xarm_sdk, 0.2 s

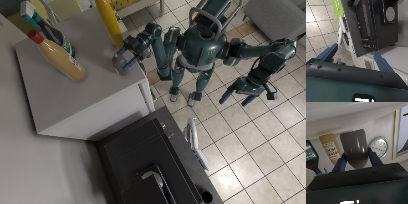R 495 -349 671, 88 -46 -8, 47 88 0, 60. L 503 172 567, 46 -17 -87, 26 -91 32, 110. Camera 785 -69 1215, -27 -16 -95, -29 95 -7
right.set_servo_cartesian([495.3, -348.6, 670.9, 178.2, 85.2, 150.4])
right.set_gripper_position(464)
left.set_servo_cartesian([503.2, 172.2, 567.4, 159.8, -22.1, 24.1])
left.set_gripper_position(850)

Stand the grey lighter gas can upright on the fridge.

right.set_servo_cartesian([494.4, -348.2, 667.9, 178.4, 85.4, 150.7])
right.set_gripper_position(422)
left.set_servo_cartesian([502.8, 172.5, 567.6, 159.8, -22.1, 24.1])
